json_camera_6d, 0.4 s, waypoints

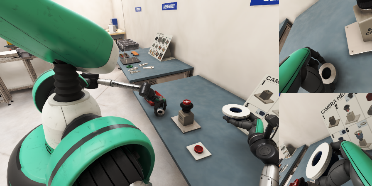R 377 95 607, -39 -25 88, 92 -20 35, 68, tips 17 13 125, 25 89 126, 4 103 125, -12 103 122, -28 101 104. L 133 120 954, 8 88 47, -76 36 -54, 33, tips 15 -13 124, 15 -77 125, 6 -45 62, -10 -43 56, -22 -42 51. Base. Camera 596, -8 -87 -49
{"right": {"position": [0.377, 0.095, 0.607], "rotation": [-0.084, -0.947, -0.309, 0.916, -0.196, 0.350], "gripper": 0.068, "thumb": [0.017, 0.013, 0.125], "index": [0.025, 0.089, 0.126], "middle": [0.004, 0.103, 0.125], "ring": [-0.012, 0.103, 0.122], "little": [-0.028, 0.101, 0.104]}, "left": {"position": [0.133, 0.120, 0.954], "rotation": [0.650, 0.314, -0.692, -0.755, 0.364, -0.545], "gripper": 0.033, "thumb": [0.015, -0.013, 0.124], "index": [0.015, -0.077, 0.125], "middle": [0.006, -0.045, 0.062], "ring": [-0.010, -0.043, 0.056], "little": [-0.022, -0.042, 0.051]}, "base": [0.000, 0.000, 0.000]}

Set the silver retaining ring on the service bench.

{"right": {"position": [0.377, 0.094, 0.607], "rotation": [-0.084, -0.947, -0.309, 0.916, -0.196, 0.350], "gripper": 0.053, "thumb": [0.022, 0.043, 0.118], "index": [0.023, 0.065, 0.125], "middle": [0.004, 0.103, 0.125], "ring": [-0.012, 0.103, 0.122], "little": [-0.028, 0.102, 0.104]}, "left": {"position": [0.132, 0.117, 0.953], "rotation": [0.651, 0.314, -0.691, -0.755, 0.361, -0.547], "gripper": 0.040, "thumb": [0.015, -0.008, 0.124], "index": [0.015, -0.081, 0.125], "middle": [0.006, -0.044, 0.063], "ring": [-0.011, -0.043, 0.056], "little": [-0.021, -0.042, 0.051]}, "base": [0.000, 0.000, 0.000]}
